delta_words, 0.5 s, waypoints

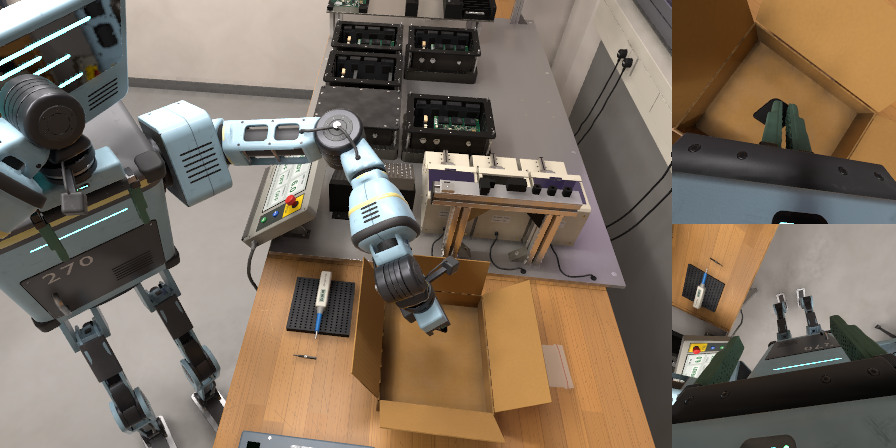R -339 537 488, 0 100 0, -79 0 -62, 110. L 220 866 550, 51 85 15, 28 1 -96, 7. Camera 1851, 0 73 69, 100 0 0

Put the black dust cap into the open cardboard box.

R right 0 tipaway 0 L right 66 down 80 away 26 ccw 6 close 7
